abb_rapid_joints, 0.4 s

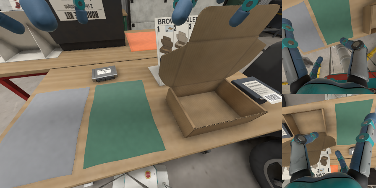R joints 90 44 -71 119 97 -91 43, 349 -100 1121, 2 -3 -100, 64 77 -1, 64, tips 0 -43 123, 95 0 110, 0 34 124, -95 0 110. L joints 94 52 -77 128 -79 83 41, 321 131 1119, 0 0 -100, 60 -80 0, 65, tips 0 44 124, 96 0 108, 0 -34 124, -96 0 108. Torso joints 554. Base. Head 0 48. Camera 155 0 1146, 67 0 -74, 0 -100 0
T_ROB_R: MoveAbsJ [90.3,43.9,-71.1,118.8,97.3,-90.9,43.2], vmax, fine, tool0;
T_ROB_R: g_MoveTo 64.0;
T_ROB_R: Set_thumb [0.0,-43.3,123.3];
T_ROB_R: Set_index [95.0,0.0,109.7];
T_ROB_R: Set_middle [0.0,34.1,123.5];
T_ROB_R: Set_ring [-95.0,0.0,109.7];
T_ROB_L: MoveAbsJ [94.0,52.5,-76.6,127.8,-79.1,83.2,41.1], vmax, fine, tool0;
T_ROB_L: g_MoveTo 65.1;
T_ROB_L: Set_thumb [0.0,44.1,123.6];
T_ROB_L: Set_index [96.2,0.0,108.1];
T_ROB_L: Set_middle [0.0,-34.5,123.6];
T_ROB_L: Set_ring [-96.1,0.0,108.1];
Set_torso [553.8];
Set_base [0.0,0.0,0.0];
Set_head [-0.1,48.0];

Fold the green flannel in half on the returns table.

T_ROB_R: MoveAbsJ [85.9,28.3,-77.3,113.8,86.4,-88.1,69.2], vmax, fine, tool0;
T_ROB_R: g_MoveTo 48.7;
T_ROB_R: Set_thumb [0.0,-33.4,121.9];
T_ROB_R: Set_index [96.7,0.0,108.7];
T_ROB_R: Set_middle [0.0,23.0,121.0];
T_ROB_R: Set_ring [-96.7,0.0,108.7];
T_ROB_L: MoveAbsJ [83.6,57.5,-84.1,137.9,-94.3,77.7,60.4], vmax, fine, tool0;
T_ROB_L: g_MoveTo 47.2;
T_ROB_L: Set_thumb [0.0,33.0,122.2];
T_ROB_L: Set_index [95.7,0.0,108.7];
T_ROB_L: Set_middle [0.0,-22.9,121.1];
T_ROB_L: Set_ring [-95.7,0.0,108.7];
Set_torso [560.6];
Set_base [-0.1,0.0,0.0];
